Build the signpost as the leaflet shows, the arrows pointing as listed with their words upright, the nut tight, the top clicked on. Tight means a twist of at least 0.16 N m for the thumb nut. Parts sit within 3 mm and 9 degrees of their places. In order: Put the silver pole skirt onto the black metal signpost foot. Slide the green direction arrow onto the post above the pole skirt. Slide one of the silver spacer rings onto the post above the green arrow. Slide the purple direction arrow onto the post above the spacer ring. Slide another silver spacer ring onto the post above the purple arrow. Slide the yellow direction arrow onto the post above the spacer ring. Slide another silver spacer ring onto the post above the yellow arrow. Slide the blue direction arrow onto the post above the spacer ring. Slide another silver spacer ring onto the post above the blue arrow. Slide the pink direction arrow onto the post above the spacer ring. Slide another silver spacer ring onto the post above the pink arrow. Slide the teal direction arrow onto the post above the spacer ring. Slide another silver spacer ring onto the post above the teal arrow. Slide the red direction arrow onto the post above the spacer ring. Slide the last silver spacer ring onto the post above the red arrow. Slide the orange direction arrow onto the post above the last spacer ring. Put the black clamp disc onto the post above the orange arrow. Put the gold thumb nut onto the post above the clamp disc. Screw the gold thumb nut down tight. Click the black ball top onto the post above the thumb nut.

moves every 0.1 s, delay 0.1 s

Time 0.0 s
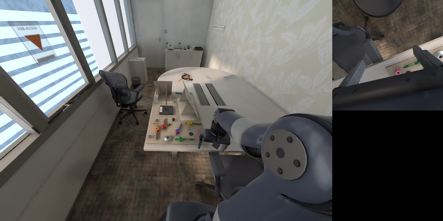C539 R559636332500600500401500516110e545530263 E509539

hold
R504500504501499500500
R511499511504497501500
R519499520507495502500
R525500527509492502500
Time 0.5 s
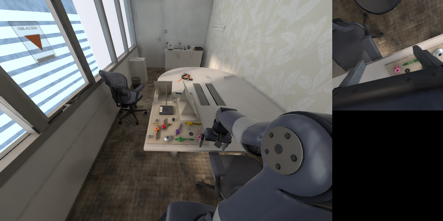C539 R564635337498600505401498512110e546531265 E509539

R529500532510491502500
R530500532511491502500
R530500532511491503500
R530499533511491503500
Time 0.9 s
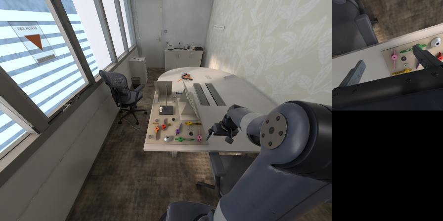C539 R576636351493598520400493497110e552533274 E509539

R530499533511492502500
R530499532511492502500
R530499533511491502500
R529498533511491502500
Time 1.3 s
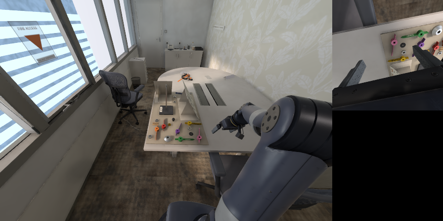C539 R589635365485593534402491483110e561537283 E509539

R529497532511492502500
R530497531511491503500
R529498531511491503500
R529498531512491502500
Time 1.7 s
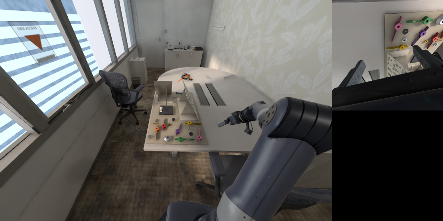C539 R602634379476586545406491468110e572545292 E509539

R529498532512492502500
R529498532511492503500
R530498531511491503500
R529497530511491502500
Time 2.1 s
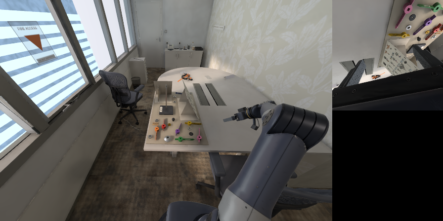C539 R615634393466577555411493455110e584558301 E509539

R529497530511492502500
R528498531511492503500
R525498526510493503500
R518497520508494502500
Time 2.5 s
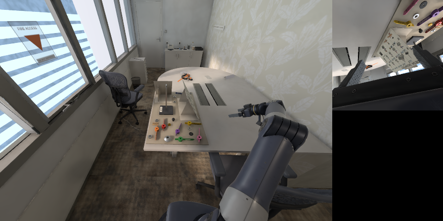C540 R625636407456566560418498443110e595581310 E509539

R510497511505497501500
R504499504503499500500
hold
hold
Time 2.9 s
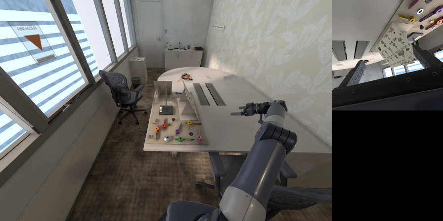C540 R628635410453563562420500440110e598588312 E509539

hold
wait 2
R499498498
hold
hold
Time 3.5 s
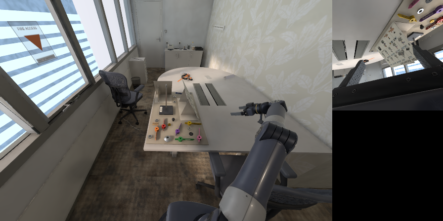C540 R628635410453563562420500440110e598587312 E509539

R499499499
hold
R498498498500501500500
R496497495498504501500
R492495491496508502500
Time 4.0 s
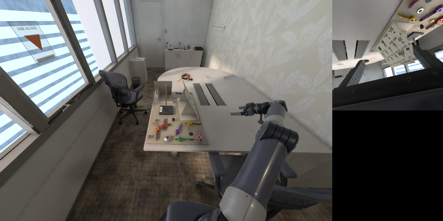C540 R627635409455563563418499442110e597584311 E509539

R487493486495512503500
R483492482493514503500
R483491480492515504500
R483491480492516504500
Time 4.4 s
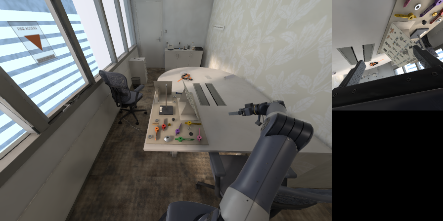C540 R621632402464567565409490460110e588567304 E509539

R483491479492516504500
R482491479492516504500
R483492479492516503500
R482492479492516503500
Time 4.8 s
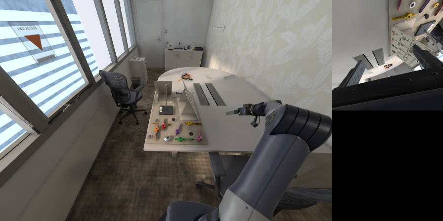C539 R616626393477573564403481486110e579551295 E509539

R482491479493516504500
R483491479493516504500
R483491479492515504500
R483492479492515504500
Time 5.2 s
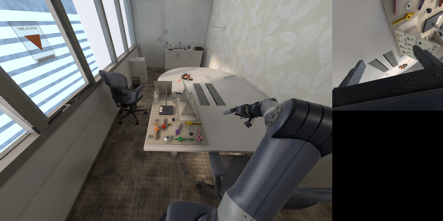C539 R608622384487579560404475512110e569542287 E509539

R483492479492516504500
R483492479492516504500
R483492479493515504500
R482492479492516504500
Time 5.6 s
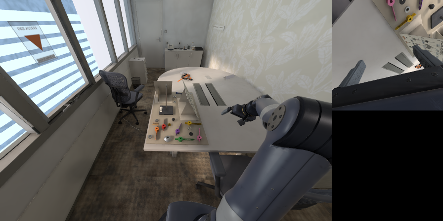C539 R601619375496585553411472537110e561536279 E509539

R482492478492516504500
R482492478492516504500
R482492479492516505500
R482492479492516505500
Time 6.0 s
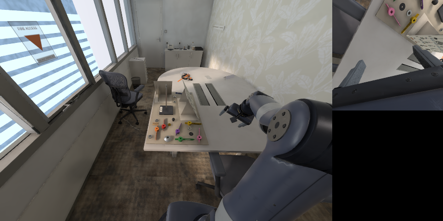C539 R593616366502590543425473561110e554533272 E509539

R482493479493516504500
R482492478493516504500
R482492478492516504500
R482491478492516504500
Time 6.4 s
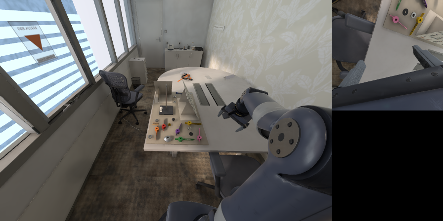C539 R585613357506595531444477580110e549531265 E509539

R481491479492516504500
R481492478492516505500
R481492478492516505500
R481492478493516504500
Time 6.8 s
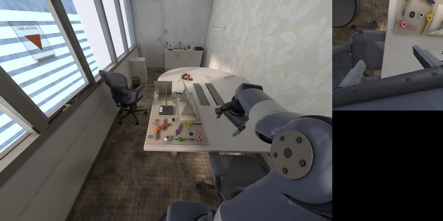C539 R577609348506598519467484593110e545530260 E509539

R480492478493516504500
R481492478492516504500
R482491479492515504500
R482491480493515504500
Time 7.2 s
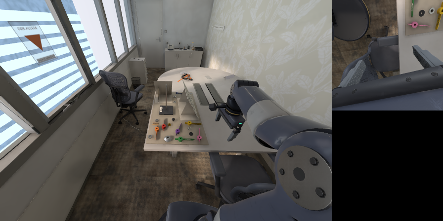C539 R568605338504600507491494599110e543529255 E509539

R485494483494512504500
R489496488495508503500
R495498494
R499499498
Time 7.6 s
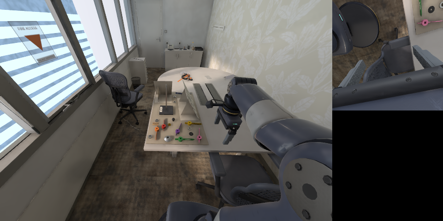C539 R563603333500600500504500600110e543529253 E509539

R500500500500501500500
hold
hold
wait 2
R502500500
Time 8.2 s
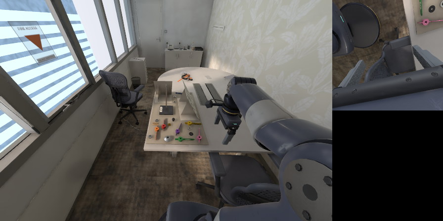C539 R563603333500600500505500600110e543529253 E509539

hold
hold
hold
E503501
E519505
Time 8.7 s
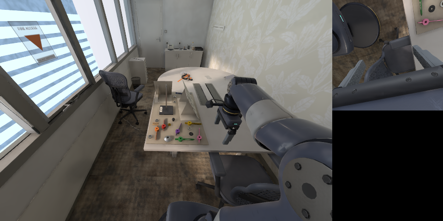C539 R563603333500600500505500600110e543529253 E509539

E547514
E581524
E611533
E633539
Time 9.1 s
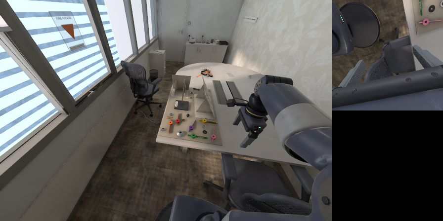C542 R582600325500600500520500598110e549526249 E526544

E643541
E639540
E622535
E594527
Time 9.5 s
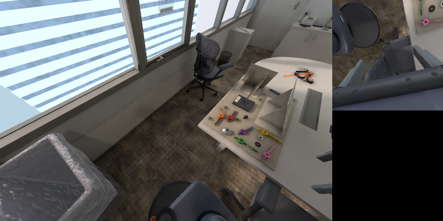C552 R617598262500600499572500570110e547524218 E560554

E558517
hold
hold
hold
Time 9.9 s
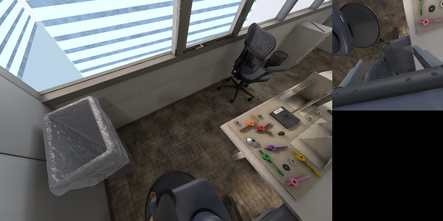C557 R623594224500600499590500543110e543520204 E571557

hold
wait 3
B501504499
B502512497
B503521494
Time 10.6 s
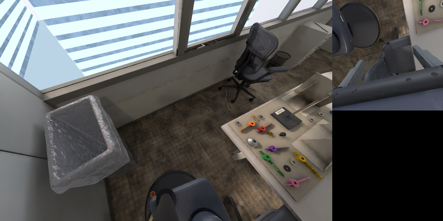C557 R623594223500600500591500542110e542520206 E572557

B505531491
B507538490
B508546488
B509553485
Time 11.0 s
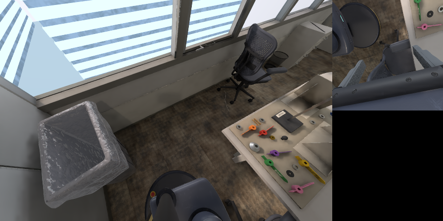C557 R623598231500600500591500542110e542524215 E572557

B510558484
B511563483
B512566482
B513568481
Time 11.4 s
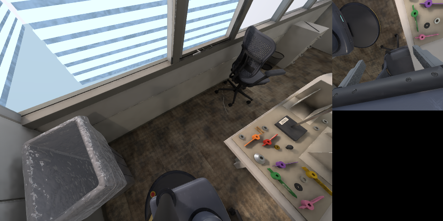C557 R622597233500600500591500541110e541523219 E572557

B513568481
B512567481
R500500499 B511566482
B511562483
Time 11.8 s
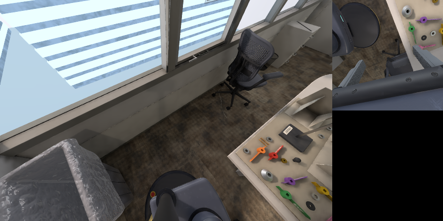C558 R623599230500600499592500540110e542524216 E572557

B511558484
B509552485
B508546487
B507540489
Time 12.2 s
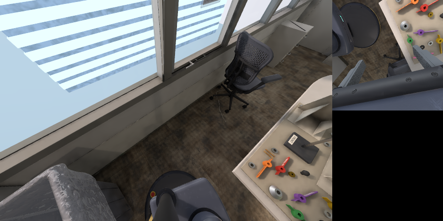C557 R625597230500600499591500542110e544523214 E572557

B505531492
B503522494
B502513496
hold
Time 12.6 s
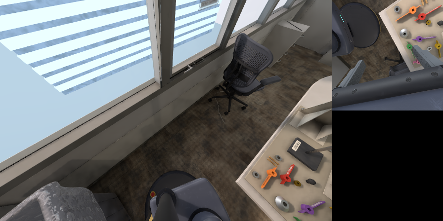C558 R624597225500600499590500543110e543523206 E572557

hold
hold
hold
hold
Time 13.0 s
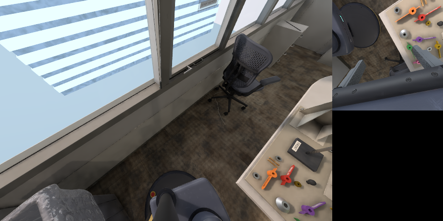C557 R623600227500600499591500542110e543525208 E572557

B500502497
B500507491
B499513483
B499519474
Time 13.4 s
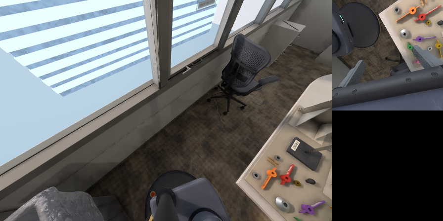C557 R623600227500600500591500541110e542525209 E572557

B499525466
B499530459
B499536451
B500541444
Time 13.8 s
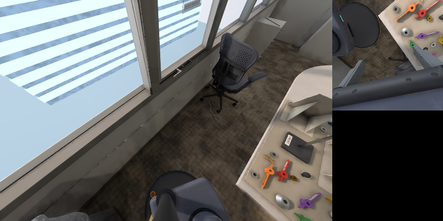C557 R628594226500600500592500539110e547520210 E572557

B500546437
B500549433
B500553428
B500556424
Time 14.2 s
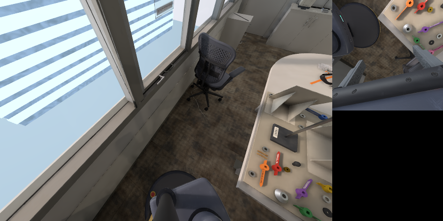C558 R624598225500600500593500537110e543524211 E572557

B500558420
B500559419
B500560417
B501560419
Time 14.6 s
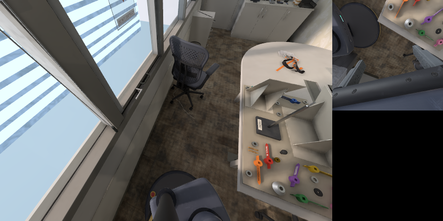C558 R623598227500600500593500537110e542524213 E572557

B501561417
B501559419
B500557421
B500554426
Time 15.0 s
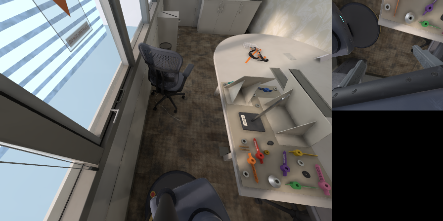C557 R625597226500600500593500537110e543523211 E572557

B500552428
B500549433
B499544440
B499541444
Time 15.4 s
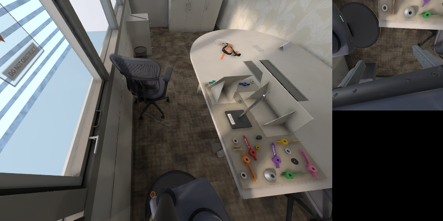C557 R623594224500600499593500538110e541520209 E572557

B499535452
B499530459
B499525466
B500519474
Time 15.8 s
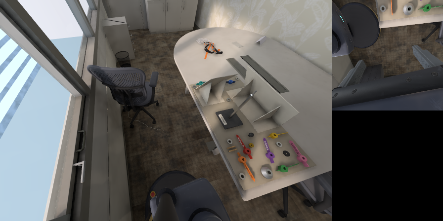C558 R621602224500600499592500540110e540527207 E572557

B500513482
B500506491
B500504498
B500508501
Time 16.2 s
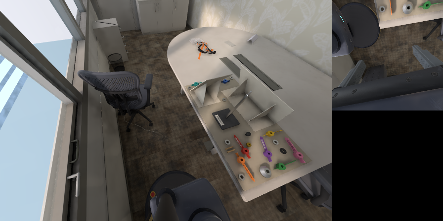C557 R623597223500600500590500543110e542523204 E572557

B501516500
B502525500
B502533500
B503541500
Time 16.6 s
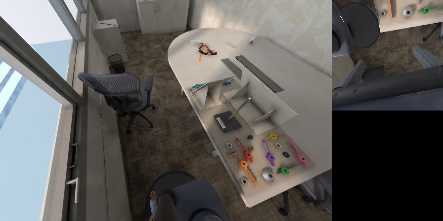C558 R620602230500600500591500543110e539528211 E572557

B504548500
B504553500
B504558500
B504563500
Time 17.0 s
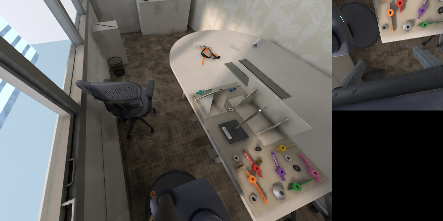C557 R622597229500600500591500541110e542523212 E572557

B504566500
B505569500
B505570500
B505570500
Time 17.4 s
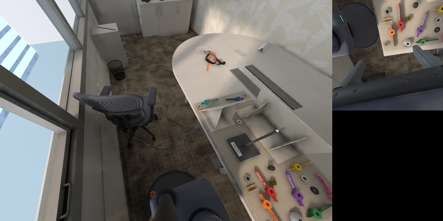C558 R622592230500600499591500542110e541518211 E572557

B505569500
B505567501
B505566500
B504562500
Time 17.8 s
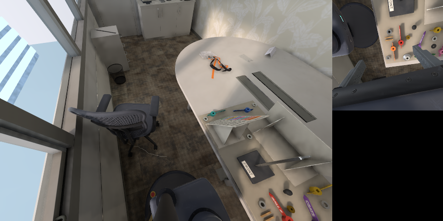C557 R620599231500600499591500541110e539524213 E572557

B504555500
B503550500
B503544500
B503537500
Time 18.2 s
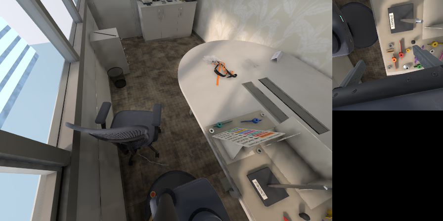C558 R624594228500600499591500542110e544520209 E572557

B502529500
B501521500
B501513500
hold
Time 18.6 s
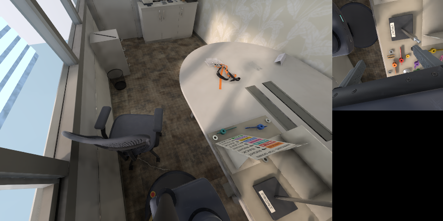C557 R624598225500600499591500542110e544524206 E572557

hold
hold
hold
hold
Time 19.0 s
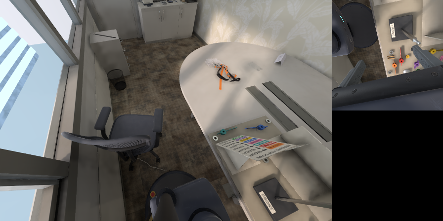C557 R625598226500600499590500543110e545523206 E572557

hold
E497500
E482500
E456499
E423499
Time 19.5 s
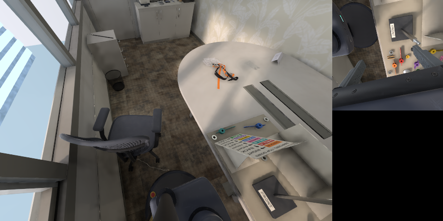C557 R625598230500600499590500544110e545523209 E568557

E391498
E367498
E354497
E351497
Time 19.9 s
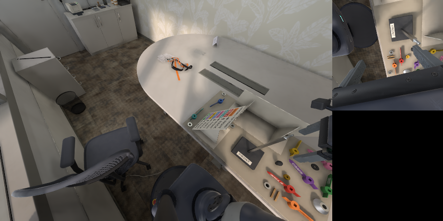C557 R616597276500600499566500575110e550523226 E538557

E358498
E377498
E406499
E441499
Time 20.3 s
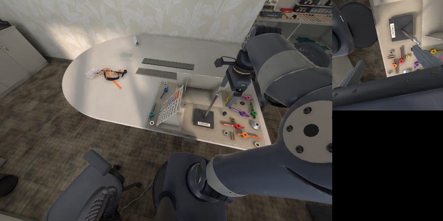C556 R567598337500600500509500600110e543524258 E506556

hold
hold
hold
hold
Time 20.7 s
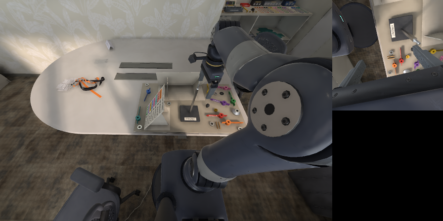C556 R546595353500600500488500599110e539521270 E500556

hold
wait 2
B502495500
B506484499
B510470498
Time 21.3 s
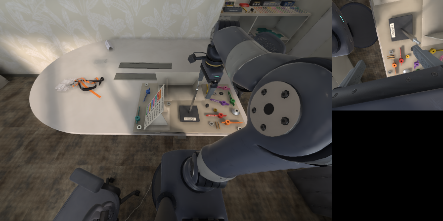C556 R547595354501600500488500599110e542521271 E500556

B514458497
B518450497
B520445497
B520443497
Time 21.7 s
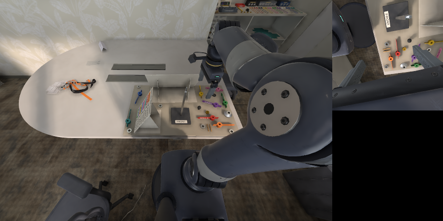C556 R554597349501600500486500599110e549522266 E500556

B519446496
B517452497
B514461498
B509471498
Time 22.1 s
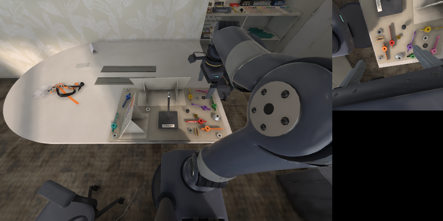C556 R550593345500600500488500599110e543519263 E500556

B505485499
hold
hold
hold
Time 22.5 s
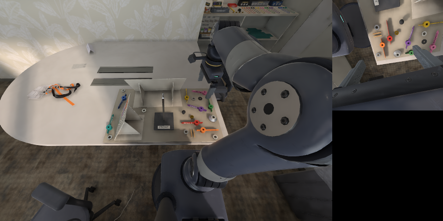C556 R547597344500600500489500599110e539523261 E500556

hold
hold
R503503500499501502500
R505506501499502505500
